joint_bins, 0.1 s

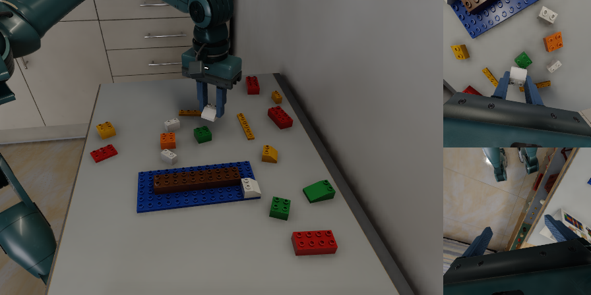R joints 114 17 -68 93 -62 115 -92, 351 -34 285, 0 0 -100, 0 100 0, 110. L joints 48 115 -53 107 105 -84 104, 267 557 79, 0 1 -100, -95 -31 0, 30. Torso joints 253. Base. Camera 691 183 463, -54 52 -66, 68 73 2

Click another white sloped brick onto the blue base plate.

128 128 128 128 128 128 128 255 128 127 131 136 127 126 124 50 128 128 128 128
